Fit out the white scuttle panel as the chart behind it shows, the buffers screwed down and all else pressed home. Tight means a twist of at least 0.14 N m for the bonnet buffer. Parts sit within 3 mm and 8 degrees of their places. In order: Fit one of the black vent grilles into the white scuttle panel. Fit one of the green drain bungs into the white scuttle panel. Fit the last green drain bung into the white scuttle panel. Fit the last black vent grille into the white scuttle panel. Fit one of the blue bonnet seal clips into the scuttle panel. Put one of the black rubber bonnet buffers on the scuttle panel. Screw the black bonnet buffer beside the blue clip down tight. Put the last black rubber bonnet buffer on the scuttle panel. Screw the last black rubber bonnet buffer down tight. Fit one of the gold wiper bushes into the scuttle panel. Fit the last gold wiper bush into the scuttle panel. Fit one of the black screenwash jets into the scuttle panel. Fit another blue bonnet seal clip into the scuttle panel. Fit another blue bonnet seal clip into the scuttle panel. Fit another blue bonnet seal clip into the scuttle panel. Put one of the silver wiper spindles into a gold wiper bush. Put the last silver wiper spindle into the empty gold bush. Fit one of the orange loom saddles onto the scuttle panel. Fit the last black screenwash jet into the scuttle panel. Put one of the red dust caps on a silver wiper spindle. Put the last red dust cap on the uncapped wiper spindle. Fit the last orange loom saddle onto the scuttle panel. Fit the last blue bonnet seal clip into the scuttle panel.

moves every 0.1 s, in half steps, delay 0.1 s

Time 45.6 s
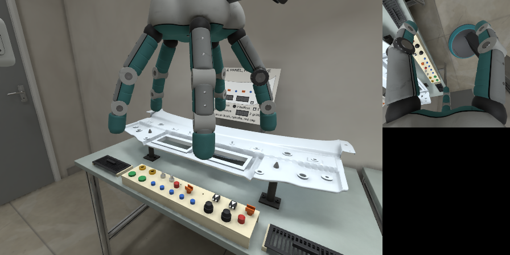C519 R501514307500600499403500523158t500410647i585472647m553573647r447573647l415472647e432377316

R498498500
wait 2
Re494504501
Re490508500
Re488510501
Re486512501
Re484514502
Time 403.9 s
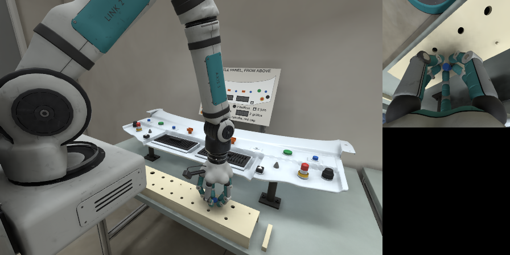C519 R520606377500600500554500584031t500478646i522493646m514519646r485520647l479494646e490448356

Rr502499500
R498496499l500499500
R498490499r501499500
R500482498
R500474498
R500470498
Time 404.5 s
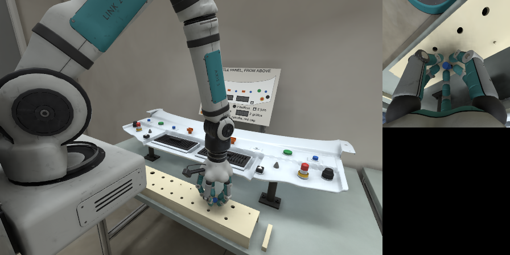C519 R520603376500600500554500584030t500477646i522493646m514519646r486519647l478493647e487446355

R500474498
R500484498
hold
hold
R500498498
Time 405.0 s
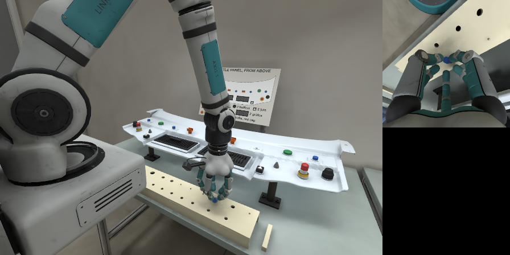C519 R520599376500600500554500584030t500477646i522493646m514519646r486519647l478493647e485444353

hold
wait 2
R496500491500496500500t500503500i498501500m498497500r502497500l503501500
R494502483500490500500t500507500i494502500m496495500r504494500l506502500
R492502477500486500500t500510500i491503500m494492500r506492500l509503500
R492502475500484500500t500506500i490503500m494491500r503496500l510503500
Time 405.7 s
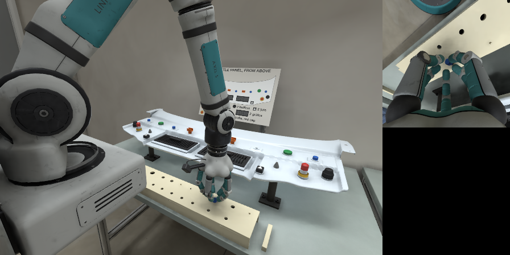C519 R519599374499600500548500588019t500483647i517494647m511515647r490514647l483494647e485444352

R493502479500488500500t500505500i495502500m497495500r504495500l505502500
R494502485500492500500t500504500i495502500m497496500r503496500l505502500
Rt500504498i496501497m497496497r504495497l505502497
R499500496500498498500t500501499i498500499m499498499r501498499l502501499
R500506498t500501500i499500500
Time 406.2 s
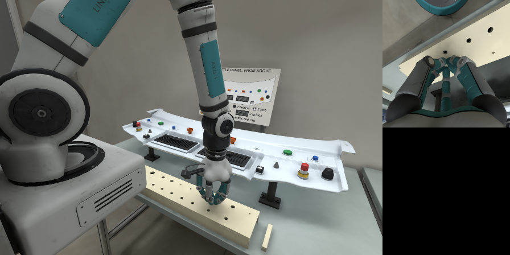C519 R518600370500600500542500591007t500488646i511496646m507509646r493510647l489497647e485443351

R500514500r501499500l501500500
R500518500i498501500m499499500
R500516502
R501508504
R501502504
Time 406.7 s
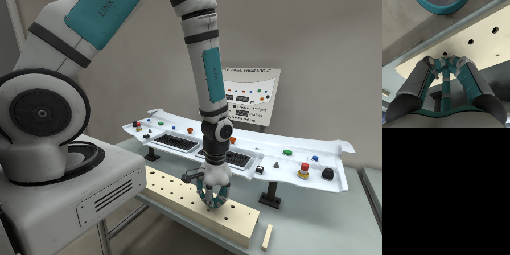C519 R519604371500600500542500591008t500488647i512496647m507510647r493510647l488496647e488446353

R503498505
R503498505
R503496505
R503496505
R501494506
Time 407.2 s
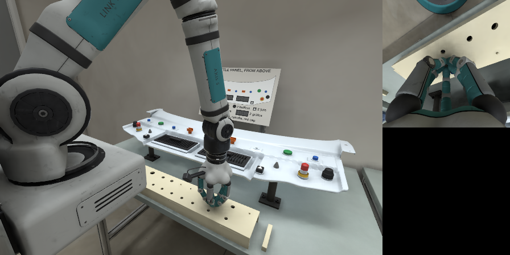C519 R520604373500600500542500591008t500488647i512496647m507510647r493510647l488496647e488446354

R501492504
R500486502
R500482498
R497480497
R500482498
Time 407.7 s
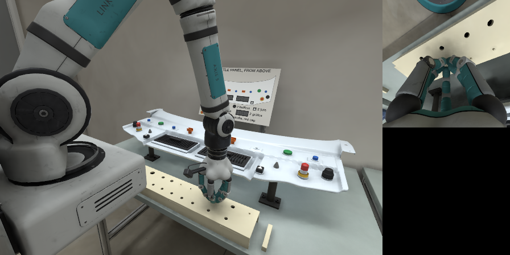C519 R520600374500600500542500591008t500488647i512496647m507510647r493510647l488496647e485444353

R500490498
hold
hold
hold
R500488500502502500500
R500476502502504500500t500499499i500500499m500500499r500500499l500500499
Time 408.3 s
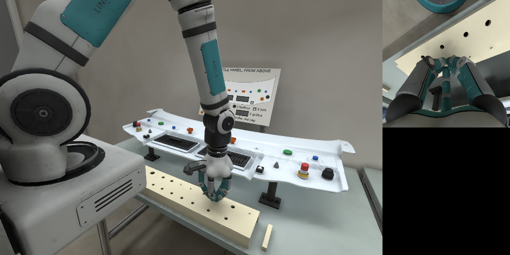C519 R520598374500600500542500591008t500488647i512496647m507510647r493510647l488496647e484443352

R500470510505512495500t500496499i503499499m502503499r498503499l497499499
R500472518506520492500t500493499i507498499m504506499r496506499l493498499
R504484517505518495500t500492500i508497500m505507500r495507500l492497500
R507498511503510497500
R507506504501504498500
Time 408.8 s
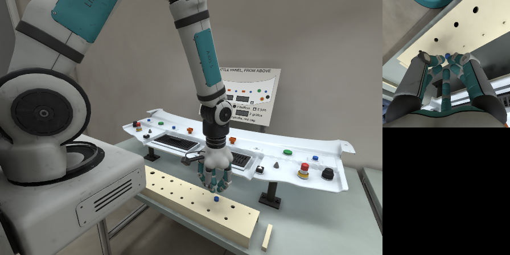C519 R521593378505600504553494584024t500480646i519494647m511516646r488516646l481494646e480440350

R504506501
Ri501500500
R500500498
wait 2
R500506498
R500516500
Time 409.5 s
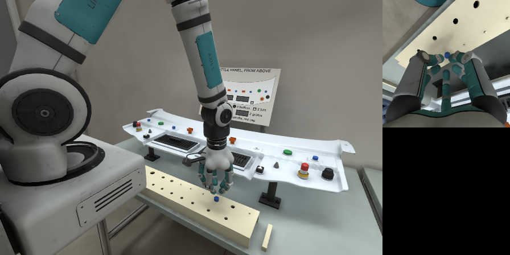C519 R522595378506600504554494584026t500479647i520493647m512517647r487518647l480493647e481441351

R502530501
R503538503
R503536503
R501530504
R500520502
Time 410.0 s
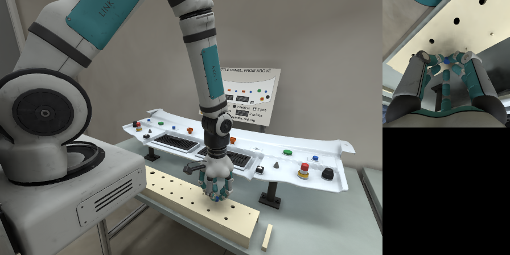C519 R523603379505600503554494584026t500479647i520493647m512517647r487518647l480493647e488447356

R500512500502500500500
hold
hold
Rt500499500
Rt500503500i497501500m498497500r502497500l503501500
Rt500505500i495502500m497496500r503495500l505502500
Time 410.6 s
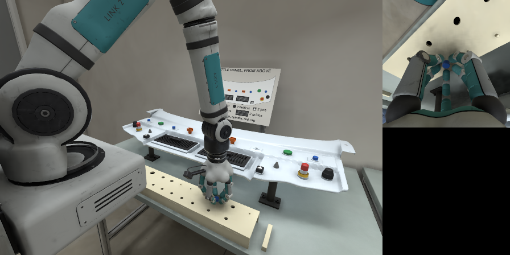C519 R523606380506600504554494584026t500479646i520493647m512517647r487518647l480493647e489448357

Rm497496500
Rt500505500i495502500m497495500r503495500l505502500
Rt500505500i495502500m497495500r504495500l505502500
Rt500505500i495501500m497495500r504495500l505502500
R500500498t500501499i498500498m498497498r502497498l503501498
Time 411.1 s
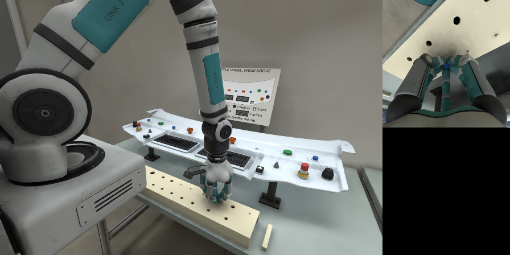C519 R523606380506600504554493584014t500485647i515496647m509512648r491512648l486495648e489448357

Rt500505497i492502495m494493494r505493494l508502495
Rt500509494i487504491m491488490r509488490l513504491
Rt500511494i485505491m490486490r510486490l516505491
Rt500511494m490487491r510487491l515505491
hold
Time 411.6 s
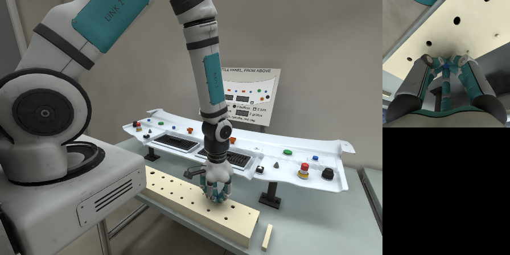C519 R523606380506600504554493584011t500486646i513495646m509511647r492511647l487495647e489448357

hold
R500486498
R500472498
R499448496
R498428492
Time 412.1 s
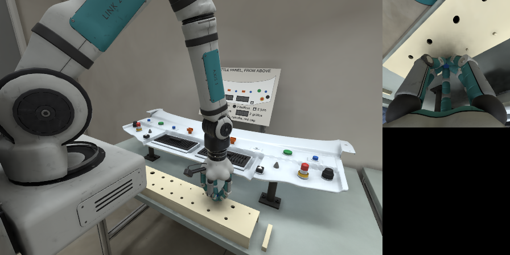C519 R523602380506600504554493584011t500486646i513496646m509511647r492511647l487495647e485444354

R500412482499500502500
R501404473497500503500
R505404472497500505500
R511410479497500505500
R525424500
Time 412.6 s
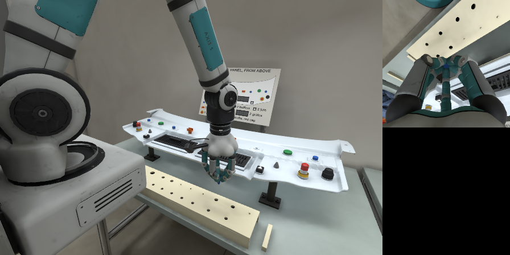C519 R523577374504600503554496584011t500486646i513496646m509511647r492511647l487495647e467433340

R536440522497500503500
R553460547
R564476567
R569486578502500500500
R569492580
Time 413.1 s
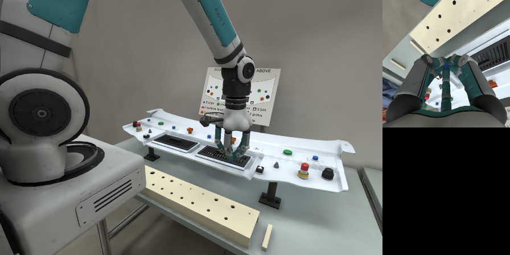C519 R537565386502600501554498584011t500486646i513496646m509511647r492511647l487495647e473435345

R567496578
R565496579
R564494577501500498500
R561494571
R552496561
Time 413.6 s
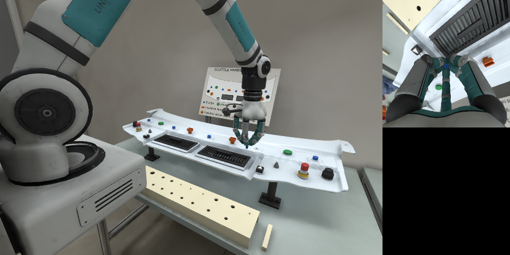C519 R555564408503600502554497584011t500486646i513496646m509511647r492511647l487495647e486446358

R541496550503500497500
R530496536
R523498525
R514500515
R511500510
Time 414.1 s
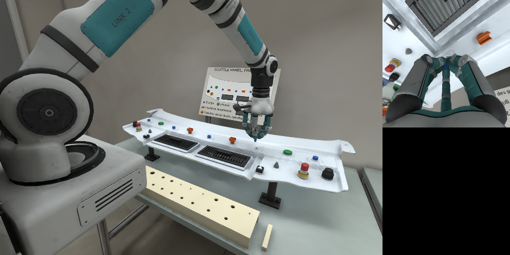C519 R565564419504600503554496584011t500486646i513496646m509511647r492511647l487495647e491453363

R508502506
R508504506
R505504503t500511493i487506492m489488491
R504506501
hold
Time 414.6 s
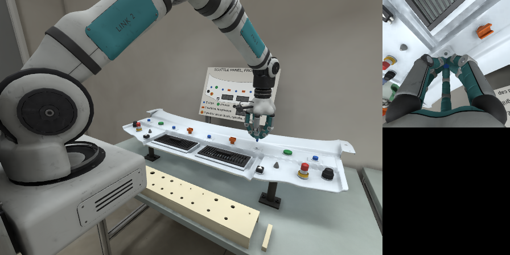C519 R567565421504600503554496584011t500486646i513496646m508511647r492511647l487496647e493456364

hold
hold
hold
R498510499501500498500
R497522497505500495500
R497524497505500495500
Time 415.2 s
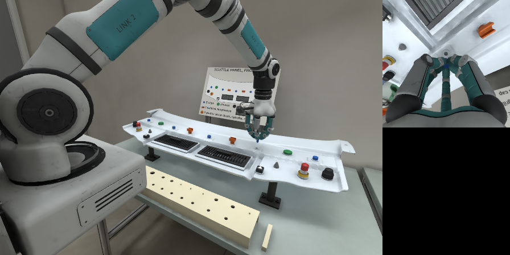C519 R568567421505600504554494584011t500487646i513496646m508511647r492511647l487496647e493456364

R500520498
R500518498
R498514499
R498512499
R498510499
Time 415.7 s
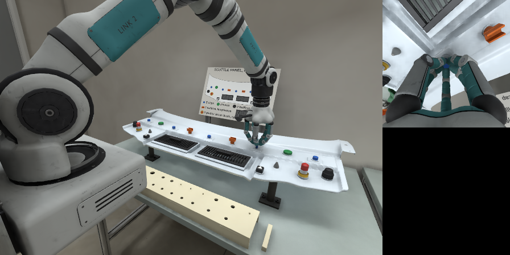C519 R568573421507600505554492584011t500487646i513496646m508511647r492511647l487496647e494457365

R500506498t500510494i487504492m490487490
hold
hold
hold
R500506498t500519488i476508483m483478481r517478480l525509481
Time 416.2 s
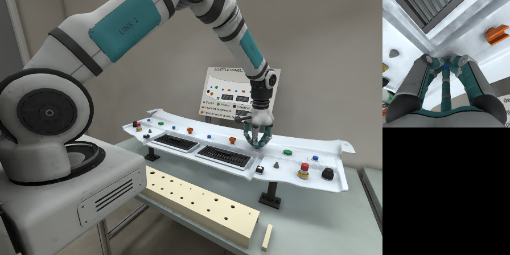C519 R568574421507600505554492584011t500486646i513496646m508511647r492511647l487496647e494457365

R498516499t500529478i464512467m476468464r524468464l537513464
R498520499t500532474i460513460m474465457r526465457l541514457
R498520499
R500526498i460513461
R500532498i460513459m474465457r526465457l540513459
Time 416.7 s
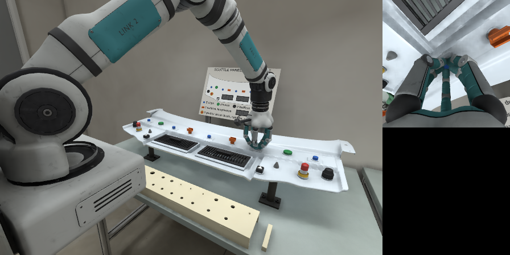C519 R568576421507600506554491584009t500488645i512496645m508510646r492510646l488496645e495459366

Ri460513460
hold
R500526498
R500520498
R500510498
R500500498
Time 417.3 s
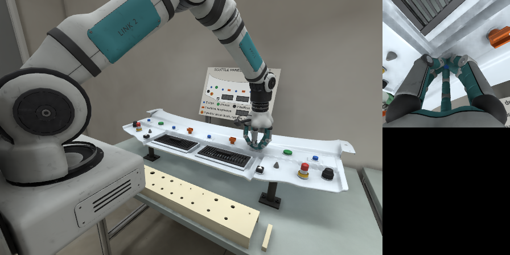C519 R568576421507600506554491584009t500488645i512496645m508510646r492510646l488496645e495459366

R500494498
R500492498
hold
hold
R497498497
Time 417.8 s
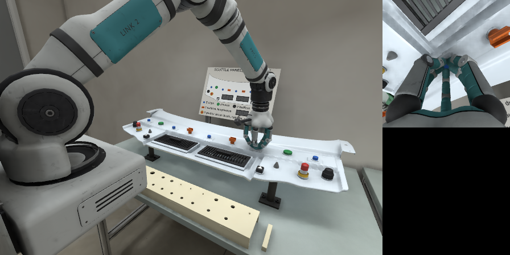C519 R568576421507600505554492584009t500488645i512496645m508510646r492510646l488496645e495458366

hold
hold
hold
R500498498
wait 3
Rt500523484i469510474m479472473r521472473l532510474
Rt500507496i489503494m493491494r507491494l511504494
Rt500499500i500500501m500500501r500500501l500501500
Ri500500499m500500499r500500499l500500499
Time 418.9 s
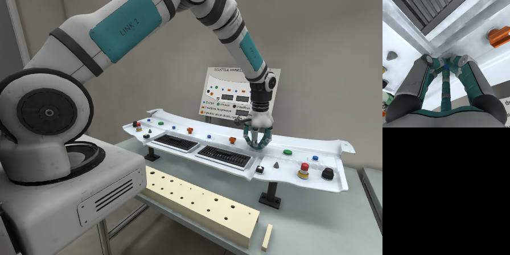C519 R568576421507600506554492584011t500487645i513496646m509511647r491511647l487496646e495458366

Rt500500499i500500499m500500499r500500499l500500499
Rt500500499i500500499m500500499r500500499l500500499
Rt500498499i502499499m501502499r499502499l498499499
Rt500494500i505498500m503505499r497505499l495498500
Rt500494501i506498501m504506500r496506500l494498501
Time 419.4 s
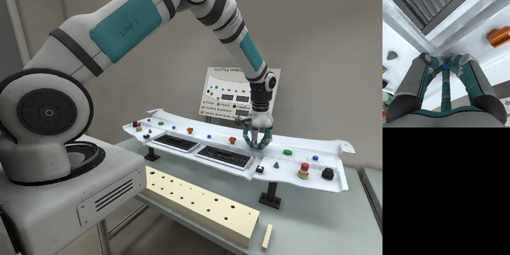C519 R568576421507600505554492584017t500484645i515495645m510513646r490513646l485495645e495458366

R498498499m503504500r497504500l496499501
R498494499t500497501i504499501m502503501r498503501l496499501
R500482498t500494501i505498501m503504501r497504501l494498501
R500464498t500491500i508497500m504506500r496507500l491497500
R494444493t500490500i510497500m506508500r494509500l490497500
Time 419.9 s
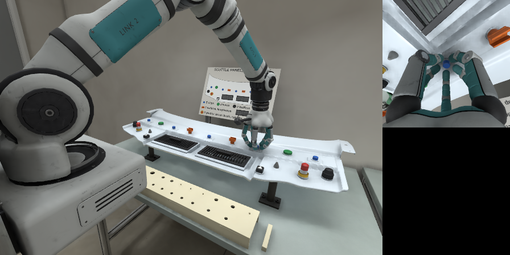C519 R568574421507600505554492584033t500475647i523493647m515520647r485520647l477492647e494456365

R488430484t500499500i501500500m500501500r500501500l499500500
R475432465t500500501i501500500m501501500r499501500l499500500
R460442446499500502500t500497500i503499500m502503500r498502500l497499500
R447454429497500503500t500492500i508497500m505507500r495506500l492497500
R441466420497500503500t500490500i510497500m506509500r494508500l490497500
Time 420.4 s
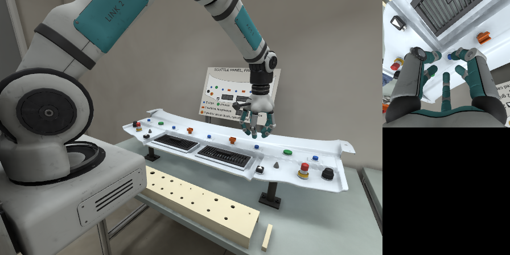C519 R561557412506600505554492584046t500468647i529491646m518525646r482525646l471491647e483444355

R438470416497500505500t500489500i511496500m507509500r493509500l489496500
R438470416497500505500t500489500i511496500m507509500r493510500l489496500
R438470416497500503500t500492500i509497500m505507500l491497500
R438472415497500503500
R438470415497500505500
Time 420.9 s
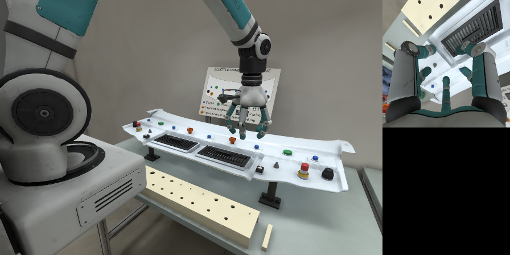C519 R544549389504600503554495584077t500453647i544485647m527537646r473537647l456485647e466432340

R440470416497500505500
R443472421497500505500
R450476430497500503500
R459480442497500503500
R469484456497500503500
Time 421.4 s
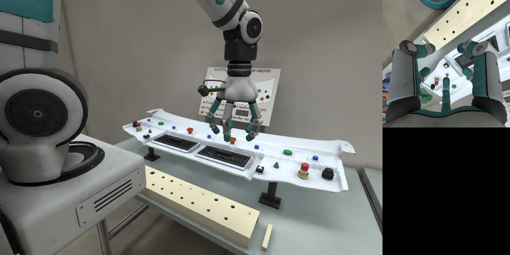C519 R528542369502600502554498584079t500452647i546485647m528538646r472538647l454485647e448427328

R481490472
R488496484
R496498493499500502500
R499498496
hold
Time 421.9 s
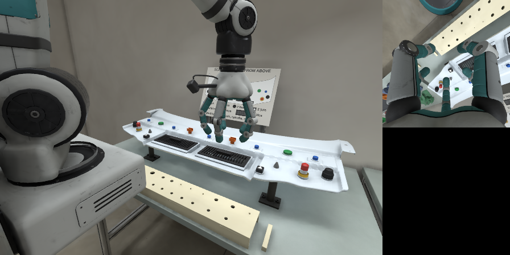C519 R524540363500600500554500584079t500452647i546485647m528539646r472538647l454485647e444427326

hold
hold
hold
R502500500
hold
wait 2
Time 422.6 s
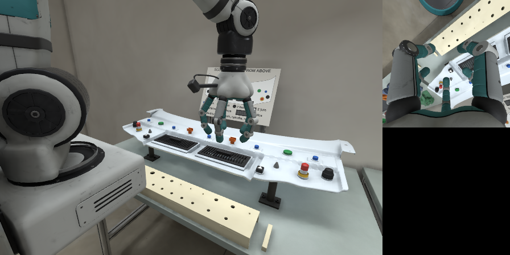C519 R524540363500600500554500584079t500452647i546485647m528539646r472538647l454485647e444427326

hold
hold
hold
hold
hold
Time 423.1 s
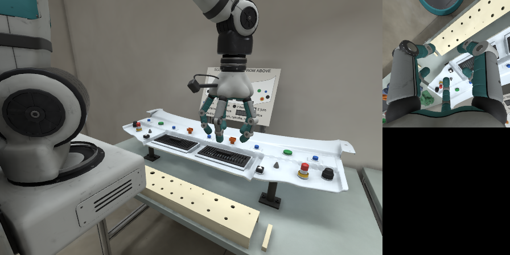C519 R524540363500600500554500584079t500452647i546485647m528539646r472538647l454485647e444427326

hold
hold
hold
hold
hold
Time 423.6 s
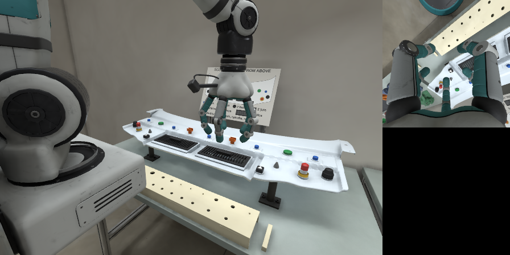C519 R524540363500600500554500584079t500452647i546485647m528539646r472538647l454485647e444427326

done
